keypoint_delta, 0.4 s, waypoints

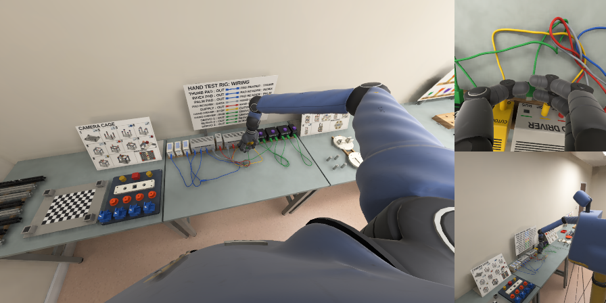R 141 831 661, -1 100 1, -94 -1 -33, 2, tips 0 -13 158, 15 7 157, -15 16 162. Base. Head -12 52. Camera 881, 0 79 61, 100 0 0

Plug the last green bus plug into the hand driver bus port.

R492503519496501499504501505t500504497i500500500m500491496 B500500500
